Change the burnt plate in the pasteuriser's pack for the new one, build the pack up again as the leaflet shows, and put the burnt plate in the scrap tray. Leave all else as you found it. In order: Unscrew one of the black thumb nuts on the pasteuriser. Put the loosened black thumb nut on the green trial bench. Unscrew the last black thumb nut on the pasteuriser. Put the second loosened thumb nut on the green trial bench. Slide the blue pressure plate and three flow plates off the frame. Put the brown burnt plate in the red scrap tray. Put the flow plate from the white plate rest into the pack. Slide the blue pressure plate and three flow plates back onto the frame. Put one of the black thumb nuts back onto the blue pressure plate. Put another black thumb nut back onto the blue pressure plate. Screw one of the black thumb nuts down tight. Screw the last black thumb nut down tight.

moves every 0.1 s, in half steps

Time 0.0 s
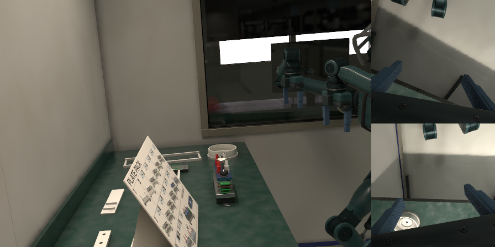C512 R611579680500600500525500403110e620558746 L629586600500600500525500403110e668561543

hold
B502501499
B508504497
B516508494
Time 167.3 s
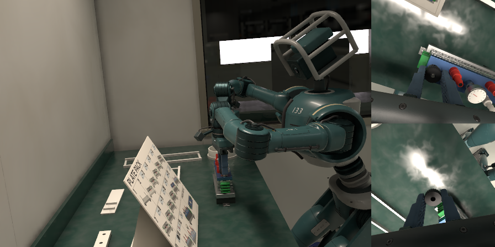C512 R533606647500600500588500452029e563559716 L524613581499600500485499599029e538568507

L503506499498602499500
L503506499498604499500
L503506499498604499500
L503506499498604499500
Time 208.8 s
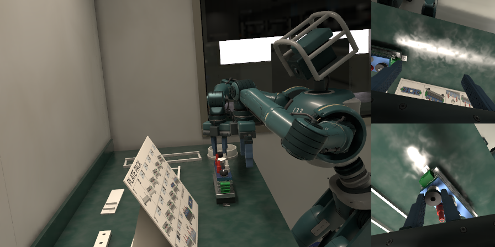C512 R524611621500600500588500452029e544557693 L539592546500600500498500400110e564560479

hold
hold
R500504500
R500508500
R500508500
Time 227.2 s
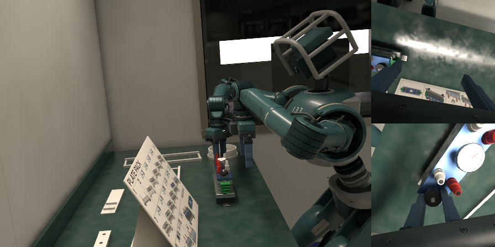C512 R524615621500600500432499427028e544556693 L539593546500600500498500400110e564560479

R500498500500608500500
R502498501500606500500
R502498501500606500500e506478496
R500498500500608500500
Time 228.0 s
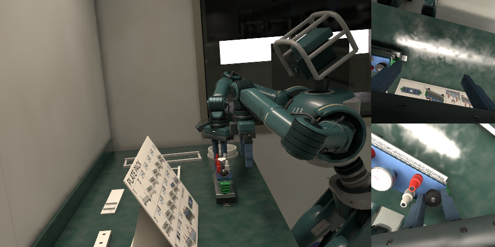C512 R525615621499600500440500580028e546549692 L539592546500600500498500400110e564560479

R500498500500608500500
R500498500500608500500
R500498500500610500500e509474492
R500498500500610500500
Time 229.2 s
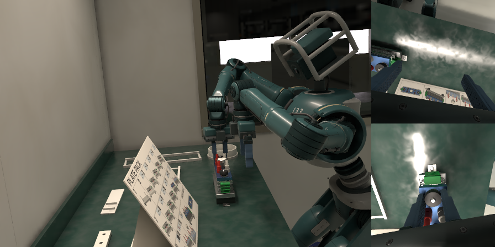C512 R524615620500600500599499514028e551536687 L539592546500600500498500400110e564560479

hold
R499498502500498500514
R499498502500498500510
R500498500
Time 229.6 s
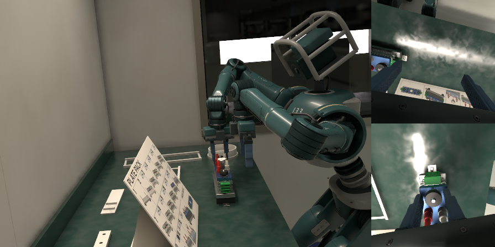C512 R524615621500600500599500513038e551536687 L539592546500600500498500400110e564560479

hold
R500498500500496500500
R500484500500484500500
R498470499500466500500
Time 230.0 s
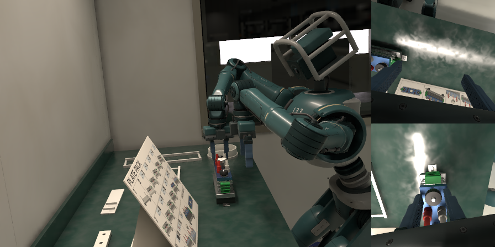C512 R524613620500600500598499518038e551536687 L539592546500600500498500400110e564560479

R498476499500434500500e501504509
R500492500500406500500
R500500500500394500500
R500502500500392500500
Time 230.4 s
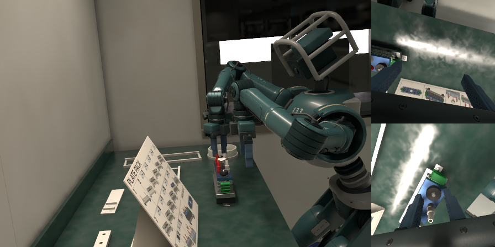C512 R524610620500600500568500573038e550539689 L539592546500600500498500400110e564560479

R502502501500392500500
R502502501500394500500e493520508
R500500500500392500500
R501500498500390500500
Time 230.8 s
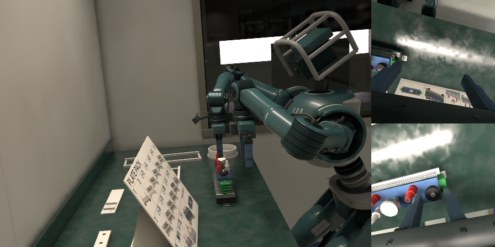C512 R525610621500600500493500600038e548544691 L539592546500600500498500400110e564560479

R500500500500392500500
R498500499500394500500e494516504
R498500499500392500500
R500500500500392500500
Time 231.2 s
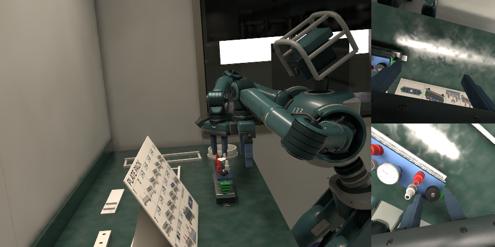C512 R524610621500600500421500562038e546549692 L539592546500600500498500400110e564560479

R499500502500392500500
R500500500500394500500e495516503
R500500500500392500500
R500500500500392500500
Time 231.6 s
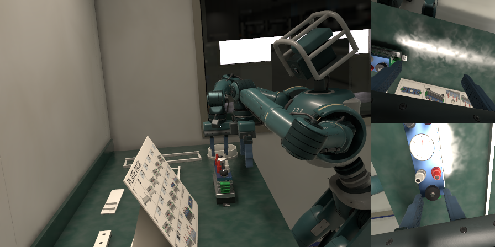C512 R524610621499600500401499484038e545553693 L539592546500600500498500400110e564560479

R500500500500392500500
R500500500500394500500e496512499
R500502500501390498500
R500502500500392500500
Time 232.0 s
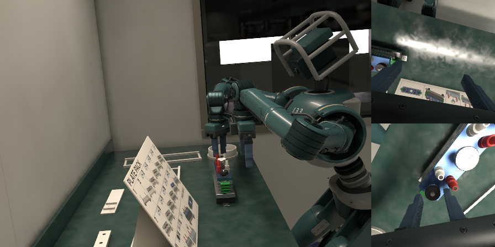C512 R524610621500600500436500423038e544557693 L539592546500600500498500400110e564560479

R500500500500392500500
R500500500500392500500e496510499
R500502500500392500500
R502500501500390500500
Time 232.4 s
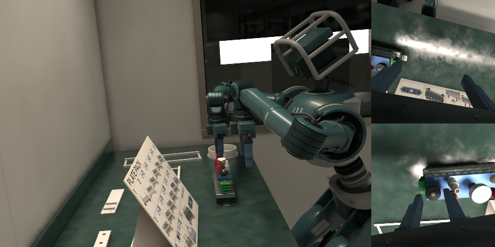C512 R524610621500600500524500403038e543561693 L539592546500600500498500400110e564560479

R502500501500392500500
R500504500500396500500e498510499
R500516500500422500500
R500526500500454500500
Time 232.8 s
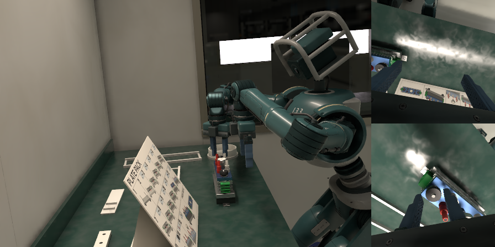C512 R524611621500600500580499440038e542564693 L539593546500600500498500400110e564560479

R500522500500478500500
R500510500
R502504501
hold
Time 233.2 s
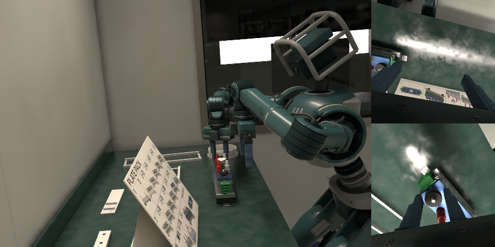C512 R524615621501600500588499452038e542566694 L539592546500600500498500400110e564560479

R500500500
R500500500500500500462
hold
hold
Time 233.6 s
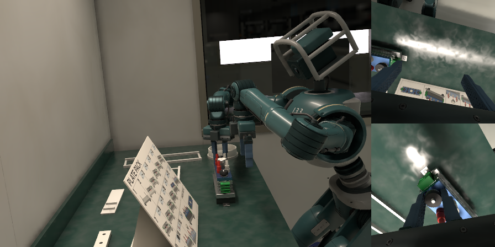C512 R524615621501600500588499452029e542566694 L539592546500600500498500400110e564560479

hold
R500500500500502500500
R500500500500516500500
R500500500500534500500
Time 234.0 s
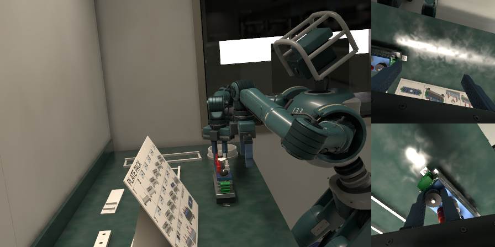C512 R524615621501600500584499445028e542566694 L539592546500600500498500400110e564560479

R501500498500566500500
R501500498500594500500
R498500499502606501500e503484499
R498498499502606501500
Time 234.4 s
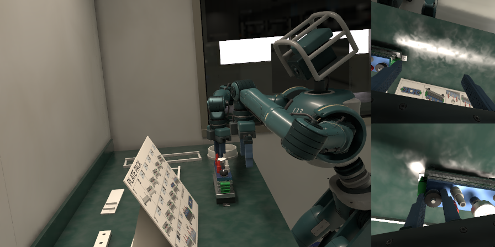C512 R524615621500600500537499407028e543564694 L539592546500600500498500400110e564560479

R498498499500608500500
R498498499500610500500
R498498499502608501500e501482496
R498498499502608501500
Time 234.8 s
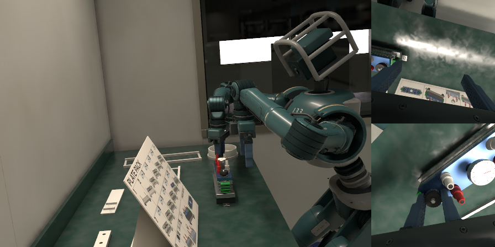C512 R524615621500600499449499414028e543561694 L539592546500600500498500400110e564560479

R498500499500608500500
R498500499500610500500
R498500499501608498500e503480497
R498498499501610498500
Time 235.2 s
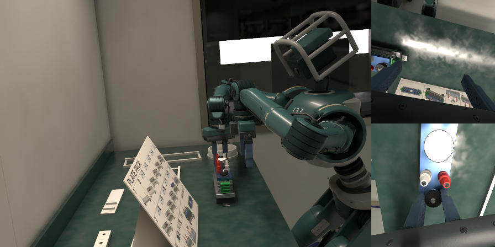C512 R525615621500600500402499480028e544558693 L539592546500600500498500400110e564560479

R497498501500608500500
R499498502500606500500
R499498502500608500500
R502496501500610500500e505478497
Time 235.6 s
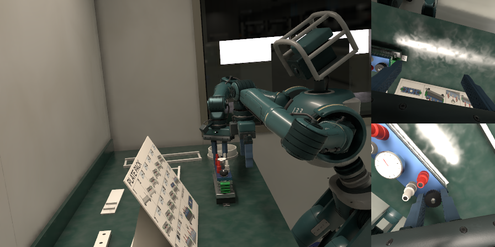C512 R524615621499600500419499558028e544555693 L539592546500600500498500400110e564560479

R502496501500610500500
R502496501498608499500
R502498501498606499500e507480498
R502498501500608500500
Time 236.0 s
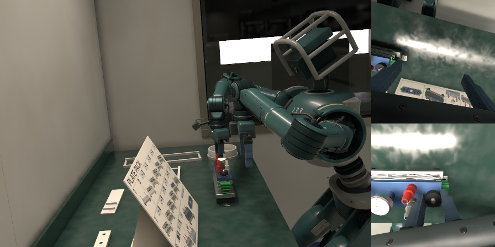C512 R524615620500600501488499599028e545551692 L539592546500600500498500400110e564560479

R502498501498610499500
R502498501498610499500
R502498501500610500500e510476495
R502498501500608500500
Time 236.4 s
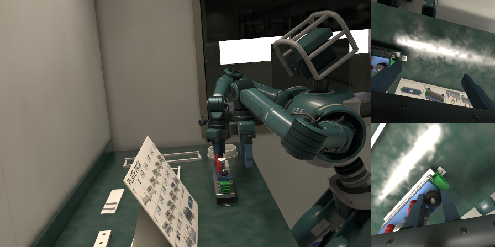C512 R524615621500600501565499576028e547546691 L539593546500600500498500400110e564560479

R502498501500608500500
R502498501500604500500
R500500500500578500500
R500500500500548500500
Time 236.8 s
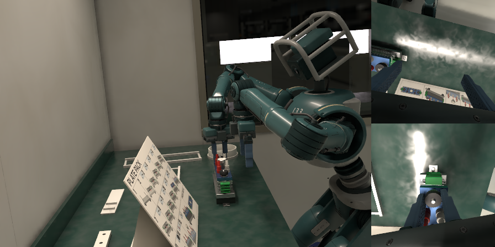C512 R524615621500600500598500520028e548543690 L539592546500600500498500400110e564560479

R500500500500524500500
hold
hold
R500500500500500500515
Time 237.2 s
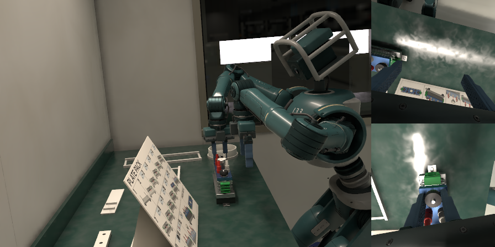C512 R524615621500600500599499513029e548542689 L539592546500600500498500400110e564560479

R500500500500500500510
hold
hold
R500498500500496500500
R498482499500484500500
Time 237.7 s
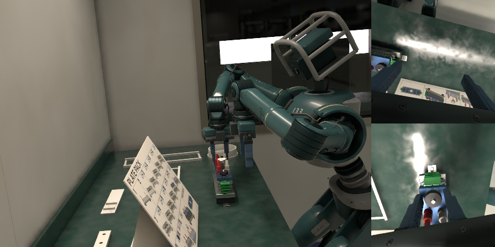C512 R524615621500600500599499514038e548542689 L539592546500600500498500400110e564560479

R497468501500466500500
R499476502500434500500e504500508
R502494501500406500500
R501502498500394500500
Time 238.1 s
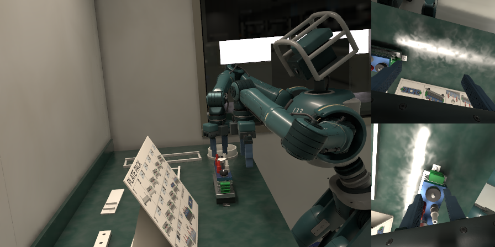C512 R524611621500600500582500558038e549543691 L539592546500600500498500400110e564560479

R501502498500390500500
R500500500500390500500
R502498501500390500500e494516506
R500498500500392500500
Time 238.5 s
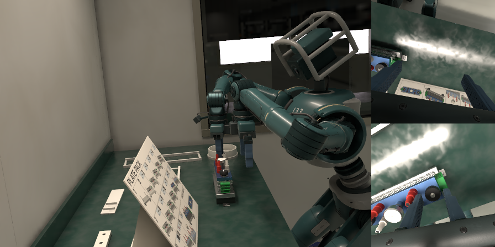C512 R525611621500600500511500599038e547548692 L539592546500600500498500400110e564560479

R500500500500392500500
R500500500500390500500
R500500500500390500500e497516503
R500502500500392500500
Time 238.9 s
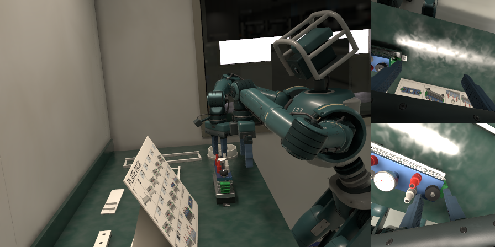C512 R525610621500600500442499581038e545552693 L539592546500600500498500400110e564560479

R500500500500390500500
R500500500500390500500
R498502499500394500500e496514501
R499514497500420500500
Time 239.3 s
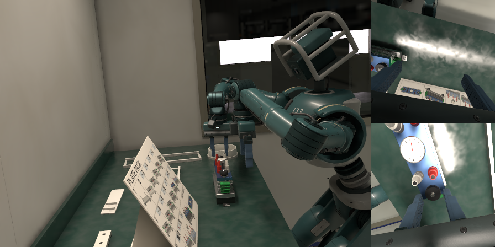C512 R524611621499600500400499502038e544556693 L539592546500600500498500400110e564560479

R501526498500452500500
R502522501500478500500
R502512501
hold
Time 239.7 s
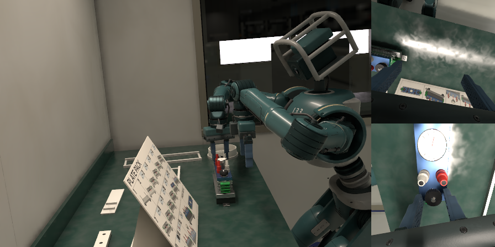C512 R525615621499600500402499480038e544559693 L539592546500600500498500400110e564560479

hold
R500500500500500500462
hold
hold
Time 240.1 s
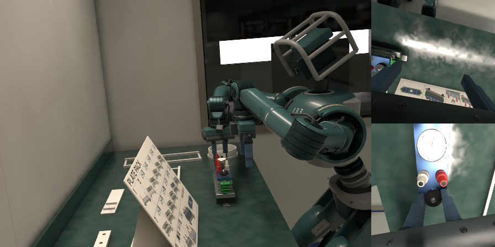C512 R524615621499600500402499480029e544559693 L539592546500600500498500400110e564560479

hold
R502500501501506498500
R500500500501538498500
R500500500500574500500
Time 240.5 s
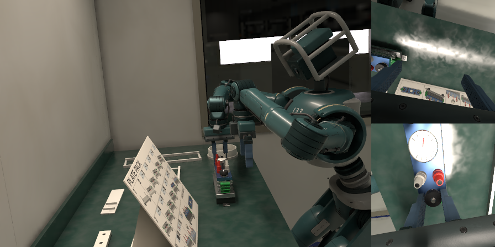C512 R525615621499600500400499500028e544559693 L539592546500600500498500400110e564560479

R500500500500590500500
R502500501500590500500e504482499
R502498501500592500500
R502498501500592500500
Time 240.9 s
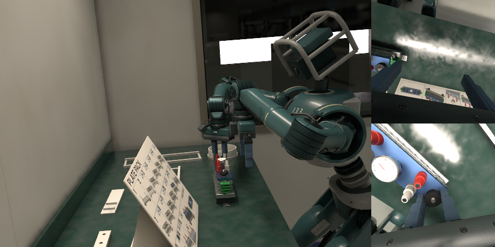C512 R525615621500600500423499564028e544556693 L539592546500600500498500400110e564560479

R502498501500590500500
R500500500500592500500
R500500500500592500500e505482497
R500500500500592500500
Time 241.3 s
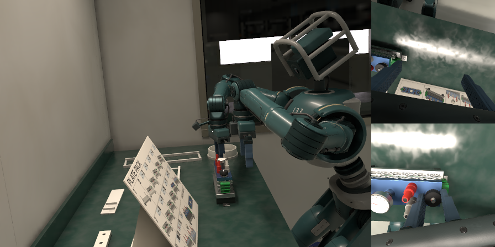C512 R525615621500600501482499598028e545553692 L539592546500600500498500400110e564560479

R500500500500592500500
R500500500500588500500
R500500500500566500500
R502500501500546500500
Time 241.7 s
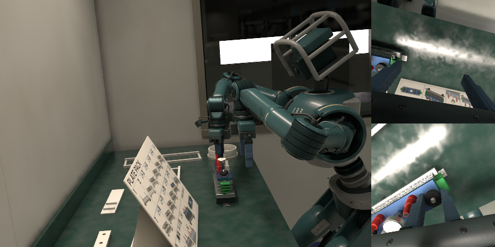C512 R524615620500600501534499594028e546550692 L539592546500600500498500400110e564560479

R502500501500536500500
R500500500500530500500
R500500500500518500500
hold
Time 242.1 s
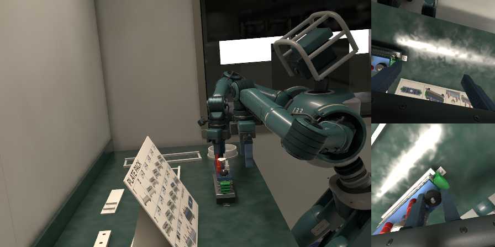C512 R524615620500600500553499585028e546549692 L539592546500600500498500400110e564560479

hold
R500500500500516500500e504490499
R500500500500532500500
R500498500500538500500
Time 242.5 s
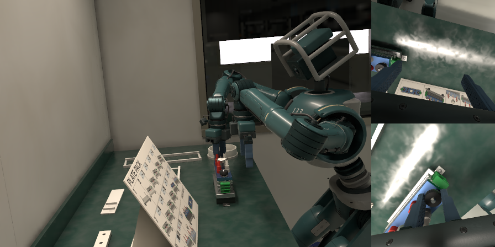C512 R524615620500600500565499576028e546548691 L539592546500600500498500400110e564560479

R500498500500534500500
R500498500500522500500
hold
R500498500
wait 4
R502496501
hold
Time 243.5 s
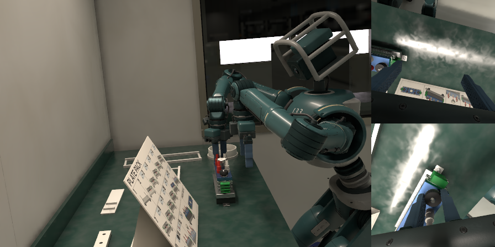C512 R524615620500600500574500568028e547547691 L539592546500600500498500400110e564560479

hold
hold
R502496501500504500515
R502496501500504500510
hold
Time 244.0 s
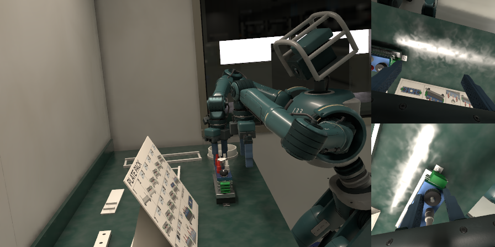C512 R525615620500600500574500567038e547547691 L539592546500600500498500400110e564560479

hold
R500490500
R500470500
R499450504500500500522
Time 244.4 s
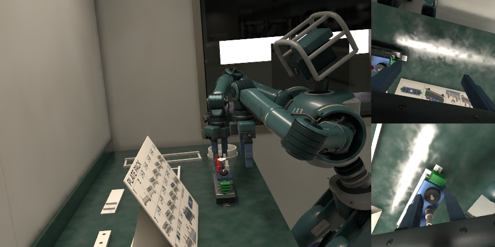C512 R525612620500600500575500566038e548546691 L539592546500600500498500400110e564560479

R498436508
R503438522500506500540
R513454544500516500540
R520468561500522500540
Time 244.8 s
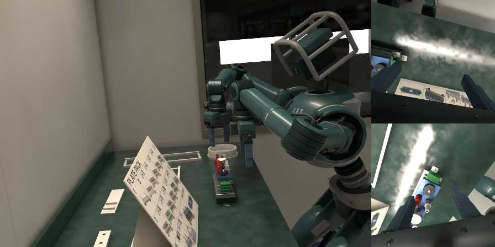C512 R525600624500600500577500564067e553542696 L539592546500600500498500400110e564560479

R523472566500524500539
R521470566500524500500
R521470566501526498500e551498550
R521472566501526498500
